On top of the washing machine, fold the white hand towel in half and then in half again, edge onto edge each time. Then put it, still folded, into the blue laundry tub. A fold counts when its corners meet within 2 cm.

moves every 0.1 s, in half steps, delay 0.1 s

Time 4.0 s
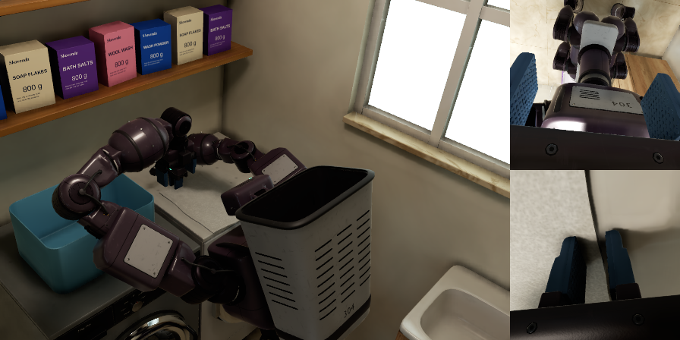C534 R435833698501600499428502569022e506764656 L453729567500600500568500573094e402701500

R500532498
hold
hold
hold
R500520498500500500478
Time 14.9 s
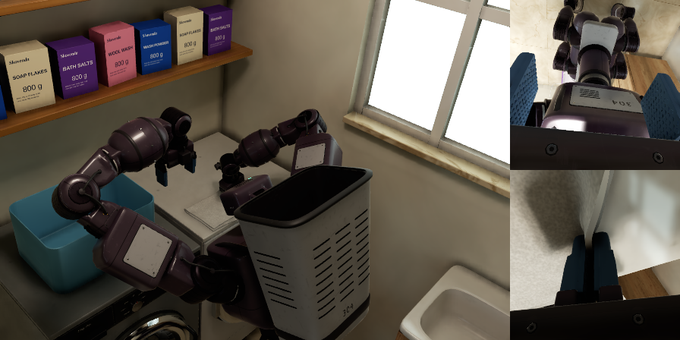C534 R497826674516597518566476571004e561732667 L453730568500600499568500573094e401701500

R469472466527500474500
R459474457521500479500
R450476449514500486500e415484482
R443484442503500495500e422488481
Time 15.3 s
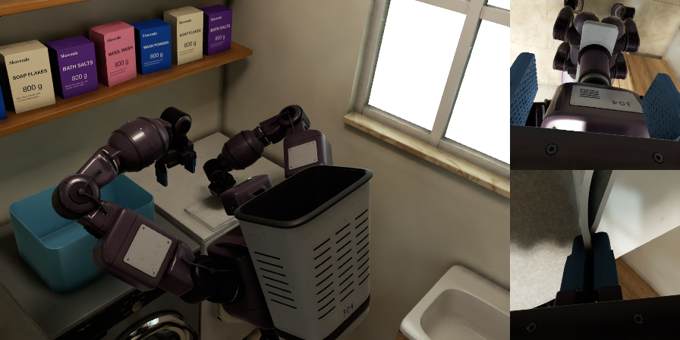C534 R491820667532588535560452564004e545729666 L453730568500600499568500573094e401701500

R442496438496500503500
R442510438489500510500
R441516440484500514500
R443526442479500521500
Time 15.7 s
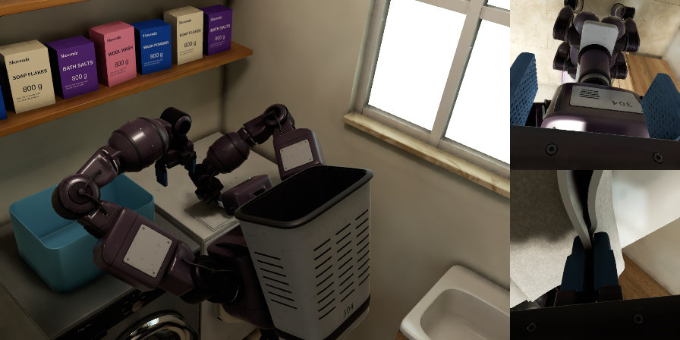C534 R480819655532588534560453565004e532728662 L453730568500600499568500573094e401701500

R450536447477500524500
R469544464481500519500
R484540484488500512500
R495524497
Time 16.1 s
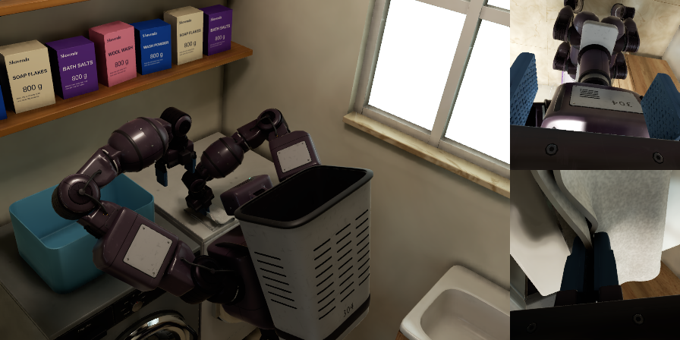C534 R470825644520596522565470570004e528734663 L453730568500600499568500573094e401701500

hold
R500502500
R500502500498500500500e498496498
hold
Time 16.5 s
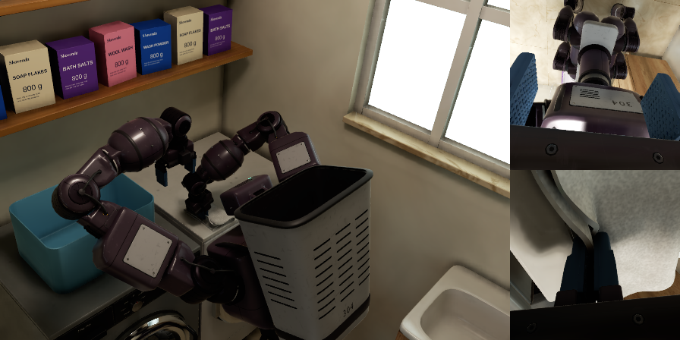C534 R469828644518596520566474570004e528736664 L453729568500600499568500573094e401701500

hold
hold
R500500500500500500540
R500502500500500500540
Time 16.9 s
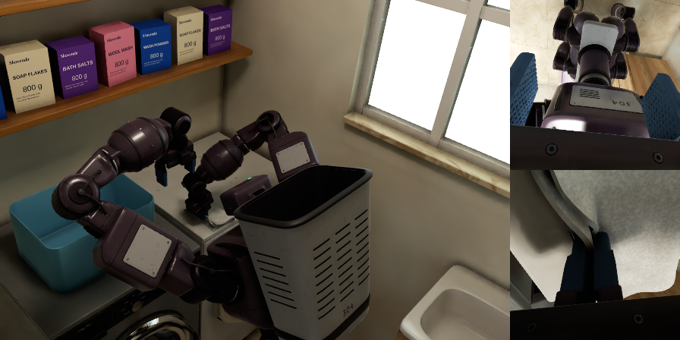C534 R469828644518597519566474570004e527735663 L453730568500600499568500573094e401701500

R500502500500500500540
R500500500500500500540
R500498500500500500527
hold
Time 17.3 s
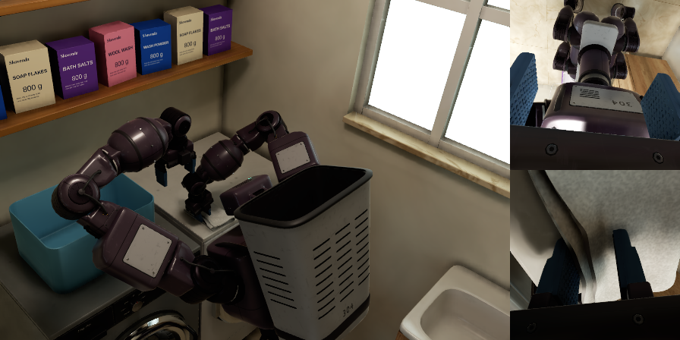C534 R469828644518596519566474570040e527735663 L453730568500600499568500573094e401701500

hold
hold
R500496500
R500486500
R500472500
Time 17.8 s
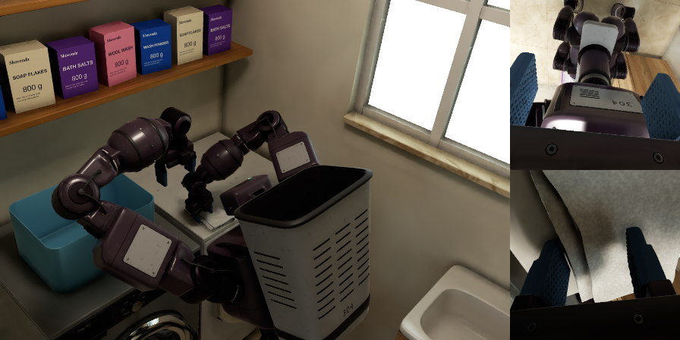C534 R469828644518596519566474570052e527735663 L453730568500600499568500573094e401701500

R500458500498500502500
R497460494497500505500
R492474489493502505500
R492492487493502505500
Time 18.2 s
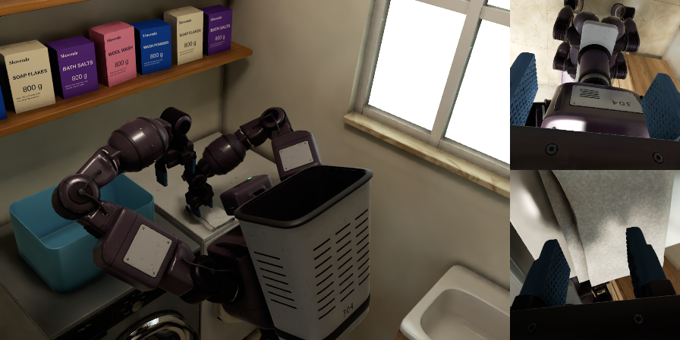C534 R469820643516597518567476571052e531731663 L453730568500600499568500573094e401701500

R493498493
hold
hold
hold
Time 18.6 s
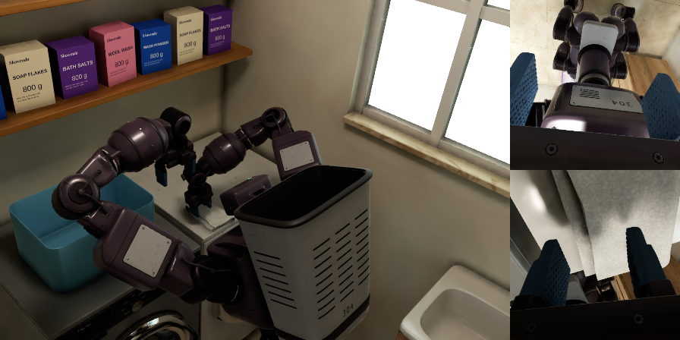C534 R468820642514598515568479571052e531731663 L453730568500600499568500573094e401701500

R500500500
R500498500 L498506502e489516510
R500496500e501500504 L496514503e479536523
Re504508512 L495526505498500498500e469554535
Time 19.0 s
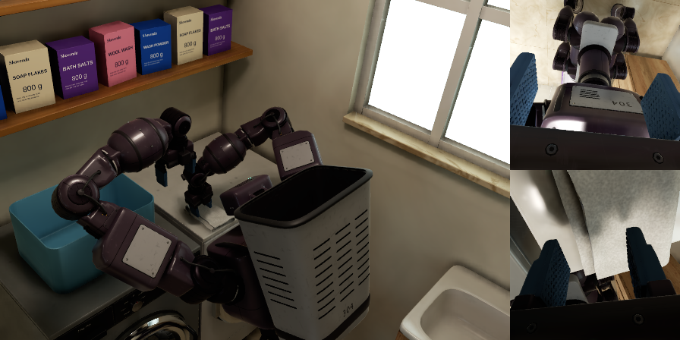C534 R468819642514598515568479571052e531731663 L453730568500600499568500573094e401702501

Re505518518 L495532505e466562541
R500496502e507524523 L497536505e464566546
Re508526525 L500536502500500500500e466568547
Re508534527 L500540500e465570550
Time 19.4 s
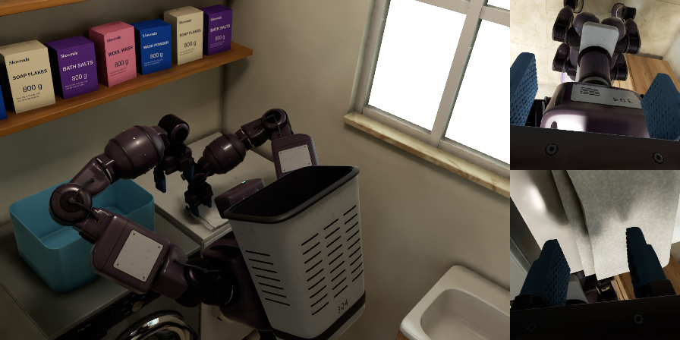C534 R468819642514598515567479571052e532734667 L452737569501600498568500573094e394714508

R498498500e508538525 L498542500e467570551
Re505538523 L502542500e471566549
Re503536522 L504540497e474560546
R500502498e501544524 L504538497e477558548
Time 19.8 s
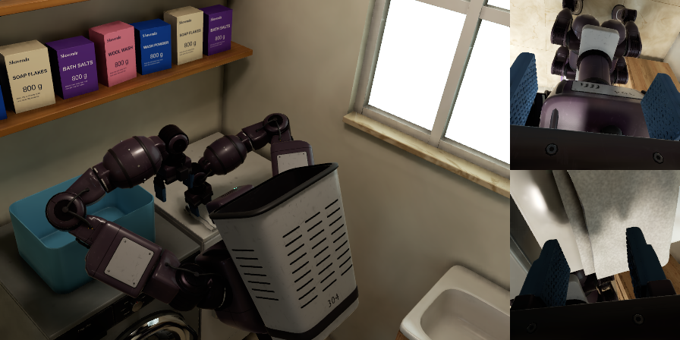C534 R468819642514598515568479571052e533742672 L452746569501600499568500573094e387728518

R498504500e501544524 L500536498e480554543
Re503536518 L502526498e485542537
R502498498e502526512 L505518495e490530530
Re499516506 L507510495502500502500e495518521
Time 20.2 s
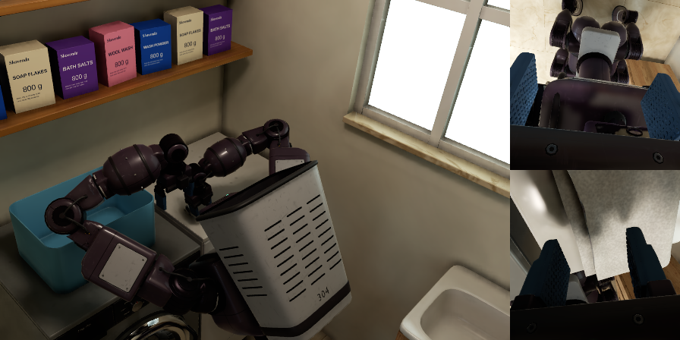C534 R468819642514598515567479571052e534750676 L452752569501600499568500573094e383739527

R500506500 L503508495e496514513
R498506502
hold
hold
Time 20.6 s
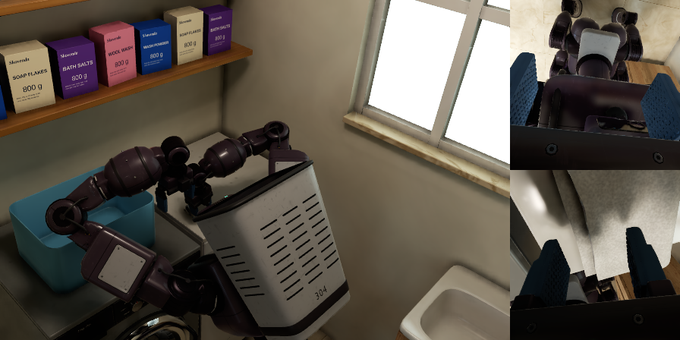C534 R468820642514598515567479571052e534753678 L453753568500600499568500573094e383742530

hold
hold
R498522502
R500538500 L502500500
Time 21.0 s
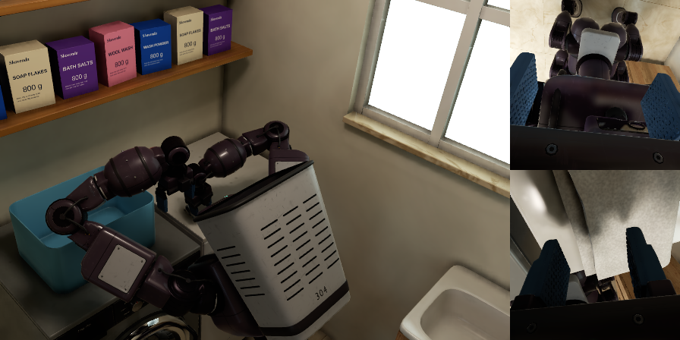C534 R468820642514598515567479571052e534753678 L453753568500600499568500573094e383742530

R500548500e486516504
R500548500498502498500e484516502
R500538500e488512502
R500530500
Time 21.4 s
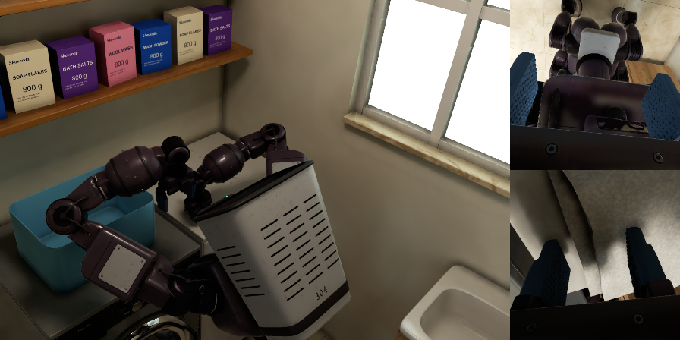C534 R468829642515598514568479570052e531756678 L453753568500600499568500573094e383741530

R500522502
R500518500
R500512500
R500510500
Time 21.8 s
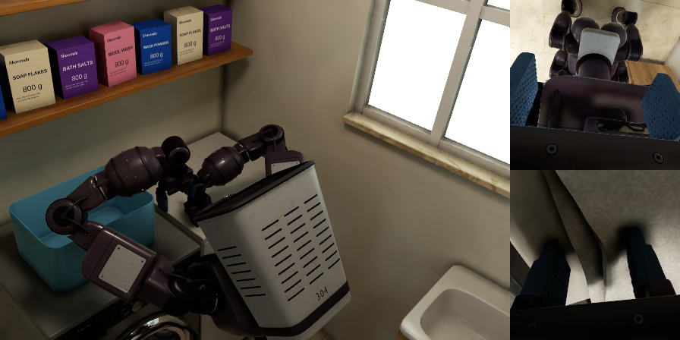C534 R468832642515598514568479570052e530758679 L453753568500600499568500573094e383741530

hold
hold
hold
R503510504502500500460
R505510505502500500460
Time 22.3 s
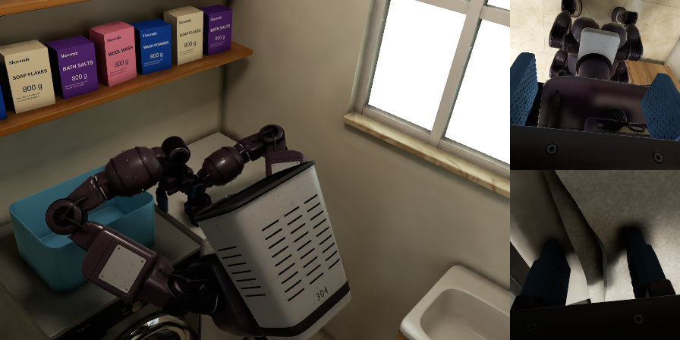C534 R468832642515598514568480570052e530758679 L453753568500600499568500573094e383741530

R507510507500500498460
R510510511
R512510512
R512508510502500500460
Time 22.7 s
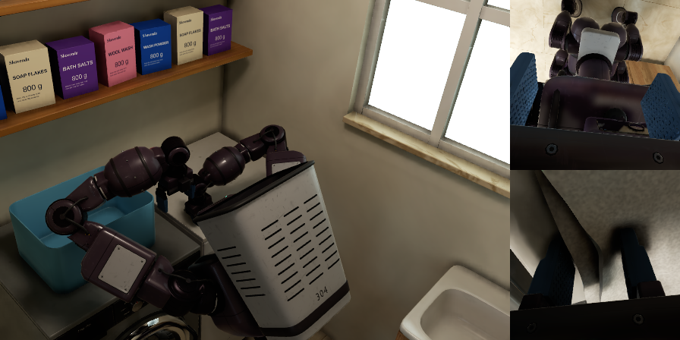C534 R469832643515598514568480571036e532758679 L453753568501600499568500573094e383741530

R507508507500500500490
R505510507500500500492
R507512509500500500493
R510512511500500500494
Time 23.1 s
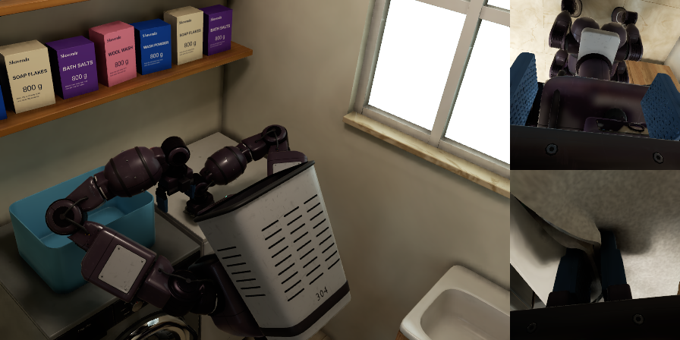C534 R470832644515598515568479570018e534758679 L453753568501600499568500573094e383741530

R509510509498500500492
R509512509498500500495
R507512507500500500495
R507512505500500500495
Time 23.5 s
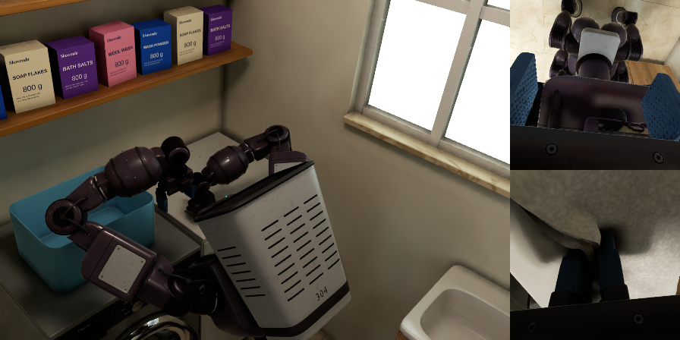C534 R471832646514598515568480571011e536758679 L453753568501600499568500573094e383741530

hold
hold
hold
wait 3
R505502503496500501500
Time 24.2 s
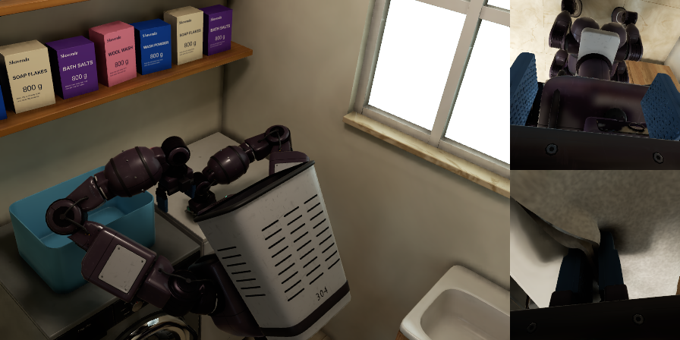C534 R471832646514598515568480571010e536758680 L453753568500600499568500573094e383741530

R505488505492500503500
R505470505491500507500
R502450502491500509500
R500430498491500509500e539474492
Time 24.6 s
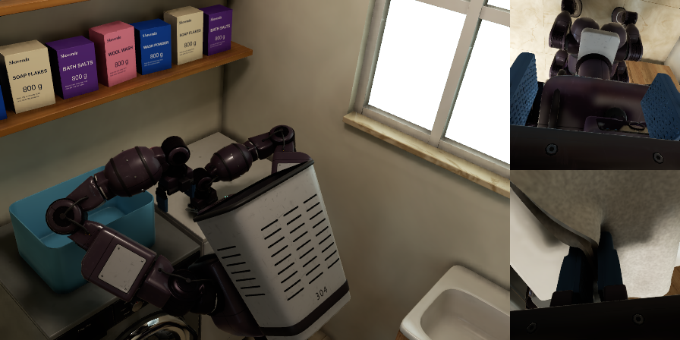C534 R472828647511599510568485572009e540758680 L453753568500600499568500573094e383741530

R498420498491500509500e535470489
R496410501491500509500e533482491
R494402501491500507500e528492496
R492398501491500505500e520496495
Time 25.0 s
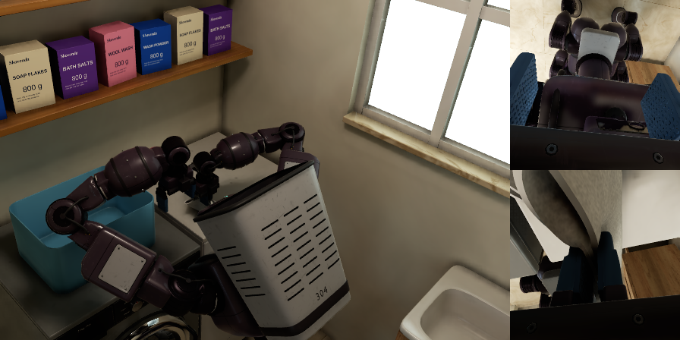C534 R471810646504600505569494572009e548753678 L453753568500600499568500573094e383741530

R490398499493500505500e508492497
R488396498495500505500
R483394494
R474394488e463478495
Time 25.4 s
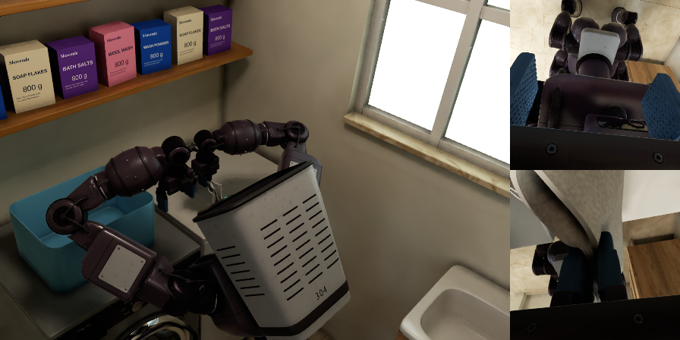C534 R469789646501600500569499572009e550751677 L453753568500600499568500573094e383742530

R463398483498500500500
R454404478
R444408474
R433420467
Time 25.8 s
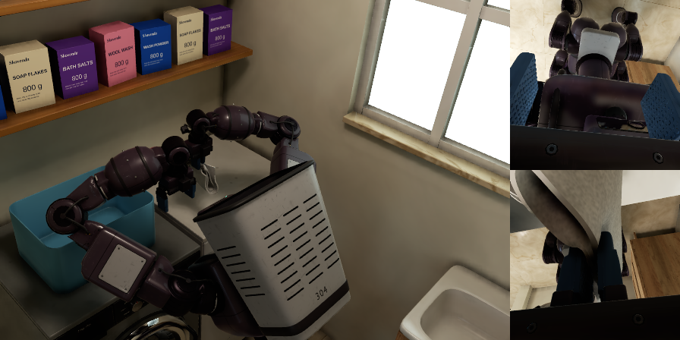C534 R462768643501600500569500572009e541746675 L453753568500600499568500573094e383741530

R420432463
R412448462e408464463
R405460459e405468457
R401472456e404472451
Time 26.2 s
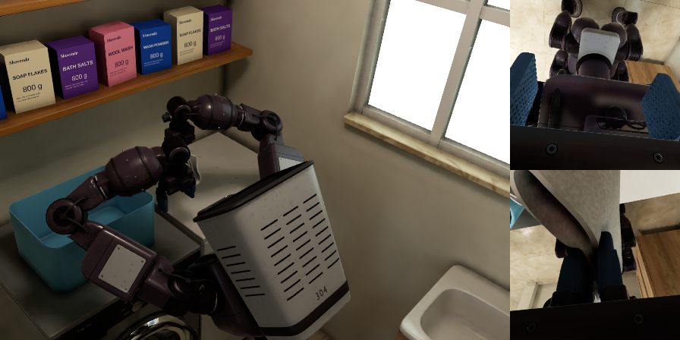C534 R445755635501600500569499572009e523738669 L453753568500600499568500573094e383741530

R399482456
R397494456502498500500
R398502454504498497500
R398508450504500497500
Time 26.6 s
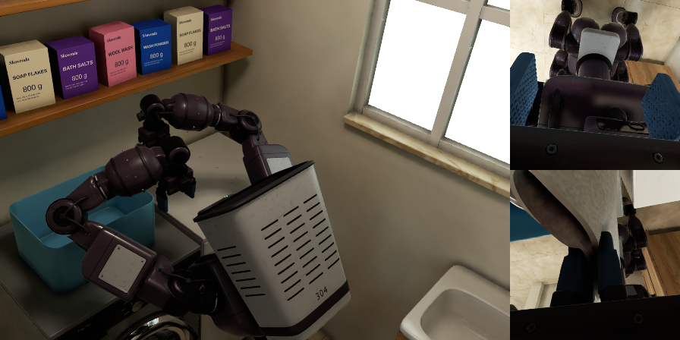C534 R425752626502600501569498573009e503734658 L453753568500600499568500573094e383741530

R400512452506500497500
R403522461507500495500
R407536475509500493500
R431566496507500495500
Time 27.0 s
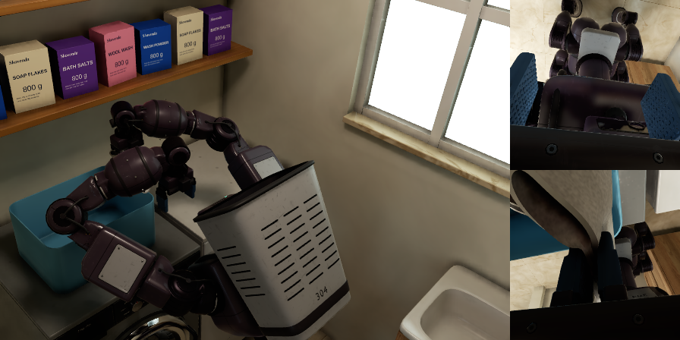C534 R405754617506600505569493572009e484734643 L453753568500600499568500573094e383741530

R457594512505500495500
R479612521506500497500
R486610516e491540523
R491588507504500497500
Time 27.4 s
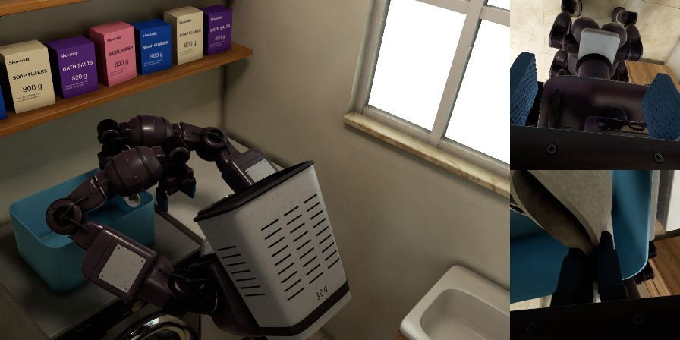C534 R397773619509599508568488572009e475742639 L453753568500600499568500573094e383741530

R497560507
R498532502
hold
hold
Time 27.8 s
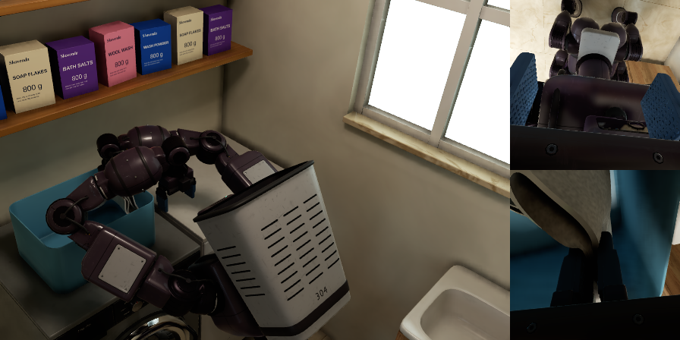C534 R396784620510599509568487572009e474747642 L453753568500600499568500573094e383741530

hold
R500500500
hold
R500500500502500498500
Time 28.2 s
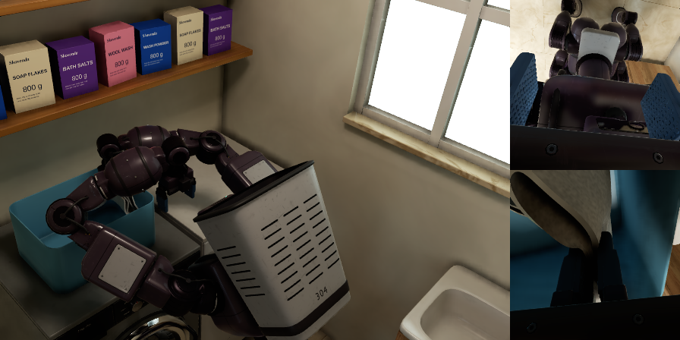C534 R396784620510599509568487572009e474747642 L453753568500600499568500573094e383741530

hold
hold
hold
hold
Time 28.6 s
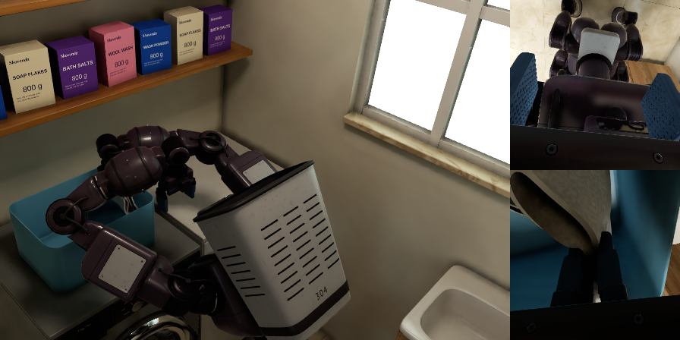C534 R396784619510599510568486572009e474747642 L453753568500600499568500573094e383741530

hold
hold
hold
hold
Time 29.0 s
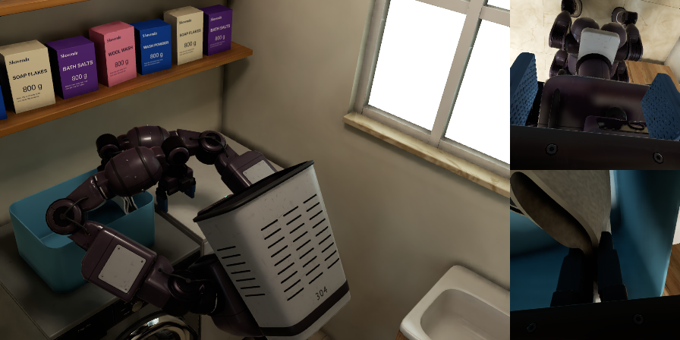C534 R396784619510599510568486572009e473747642 L453753568500600499568500573094e383741530

hold
hold
hold
hold
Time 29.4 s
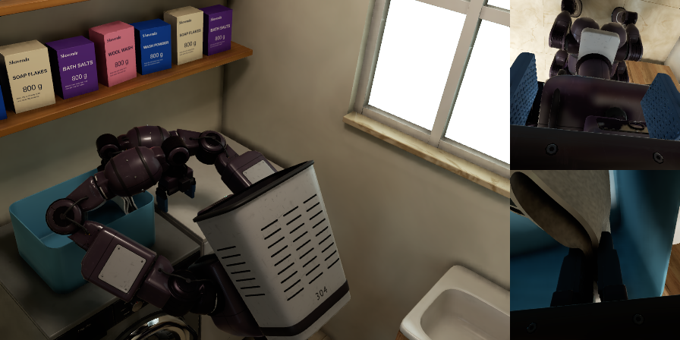C534 R396784619510599510568486572009e474747642 L453753568500600499568500573094e383741530

hold
hold
hold
hold
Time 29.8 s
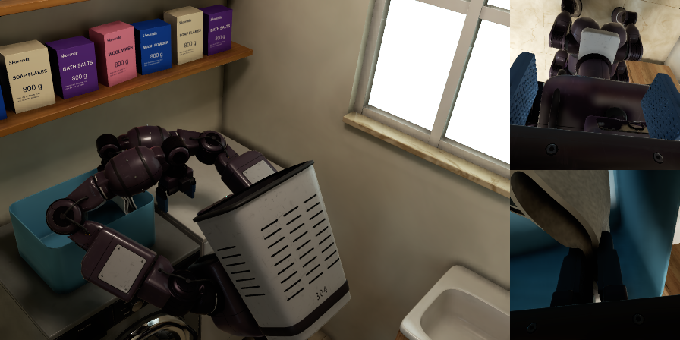C534 R396784620510599510568486572009e474747642 L453753568500600499568500573094e383741530

hold
hold
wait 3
Re503490495
Re504474487
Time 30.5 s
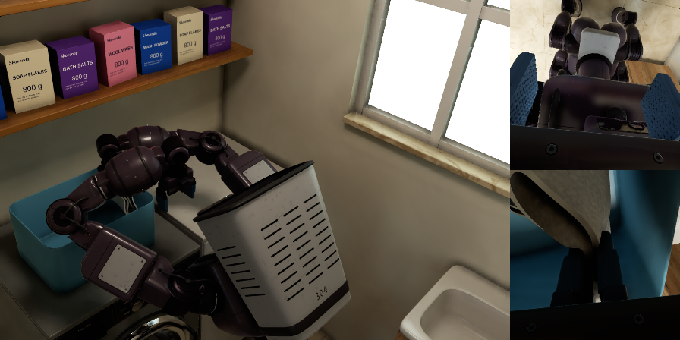C534 R396784620510599510568486572009e474747642 L453753568500600499568500573094e383741530

Re507462481
Re509460478
Re507464479
R500500500e507470481
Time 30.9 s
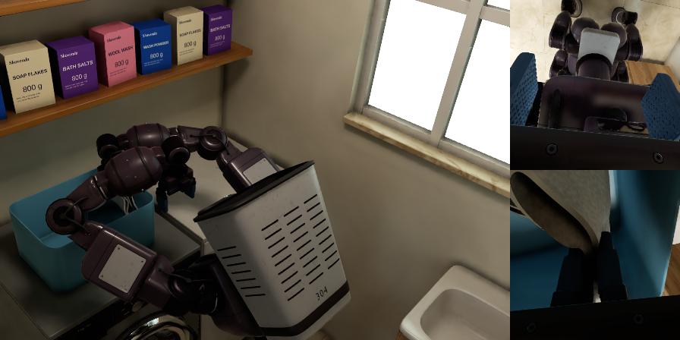C534 R396784620510599510568486572009e475741638 L453753568500600499568500573094e383741530

Re506476483
R500496498
R500498498502498500500
hold
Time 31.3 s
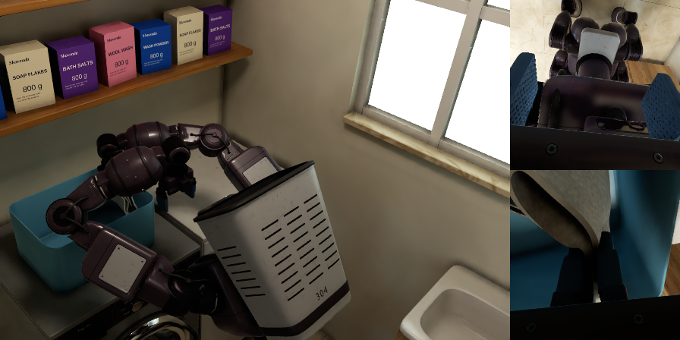C534 R396783619510599510568486572009e476736635 L453753568500600500568500573094e383741530

R498504502500500500500
hold
R502496500
hold
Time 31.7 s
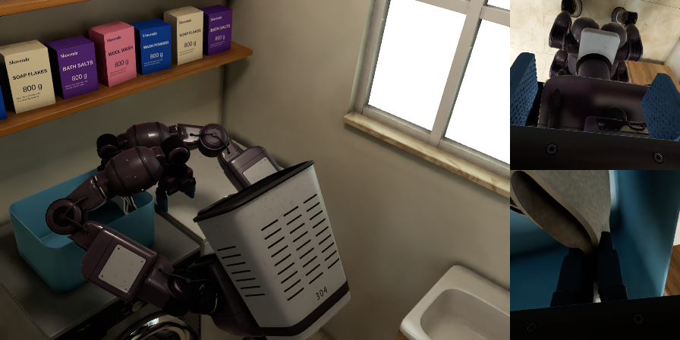C534 R396784620510599510568486572009e476737635 L453753568500600499568500573094e383741530

hold
hold
hold
hold
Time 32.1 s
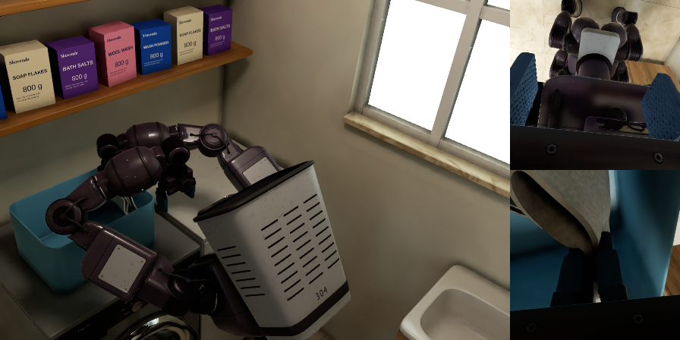C534 R396784620510599510568486572009e476737636 L453753568500600499568500573094e383741530

hold
hold
hold
R512504488504500497500e503502506
R521516479505500495500e504510514
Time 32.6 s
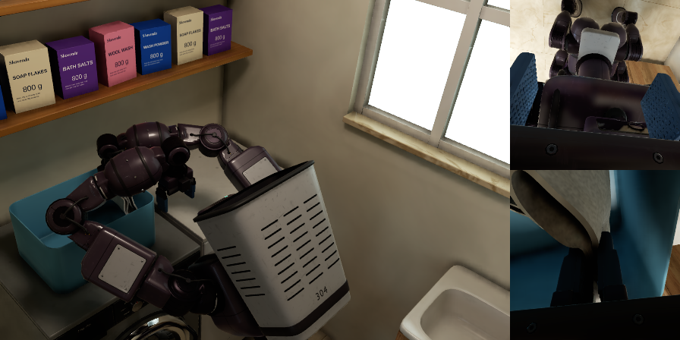C534 R396784620510599510568486572009e476736636 L453753568500600499568500573094e383741530

R517550481507498493500
R505582493507500493500
R500602498509500491500
R498600498509500491500
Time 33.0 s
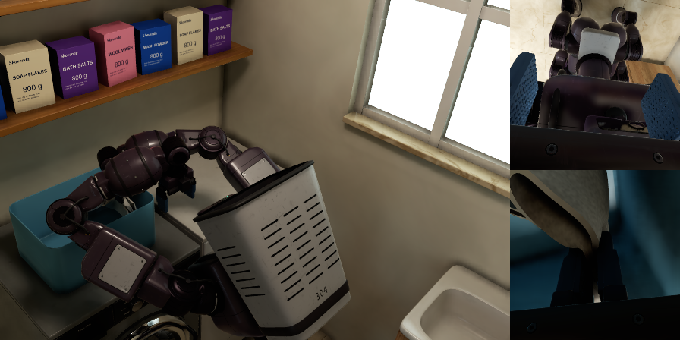C534 R399795617514598514567480571009e475740638 L453753568500600499568500573094e383742530

R495588493509500491500
R490576489509500493500
R483564482509500495500
R479558479
